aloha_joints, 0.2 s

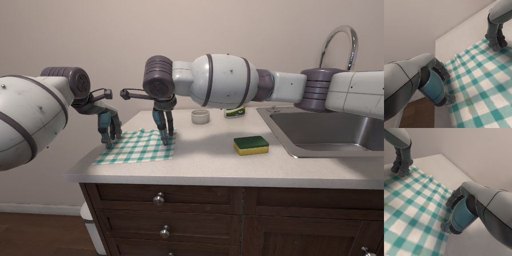R joints 112 38 -75 99 45 -100 88, 844 -179 939, 1 -1 -100, 81 -58 1, 51, tips 21 22 153, 30 94 155, 6 94 154. L joints 109 18 -62 67 64 -69 7, 963 -21 942, 0 0 -100, -81 59 0, 52, tips 22 -22 153, 30 -94 155, 6 -95 154. Torso joints 351. Camera 306 100 1210, 74 -55 -38, -62 -78 -7
[1.902, 0.317, -1.085, 1.169, 1.115, -1.197, 0.115, 0.44, 0.022, -0.022, 0.153, 0.030, -0.094, 0.155, 0.006, -0.095, 0.154, 1.963, 0.672, -1.311, 1.728, 0.784, -1.751, 1.530, 0.43, 0.021, 0.022, 0.153, 0.030, 0.094, 0.155, 0.006, 0.094, 0.154, 0.351]

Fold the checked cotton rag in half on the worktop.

[1.884, 0.316, -1.088, 1.166, 1.103, -1.177, 0.112, 0.45, 0.022, -0.021, 0.153, 0.030, -0.094, 0.155, 0.006, -0.094, 0.154, 1.947, 0.675, -1.322, 1.728, 0.770, -1.733, 1.541, 0.43, 0.022, 0.022, 0.153, 0.030, 0.094, 0.155, 0.006, 0.094, 0.154, 0.351]
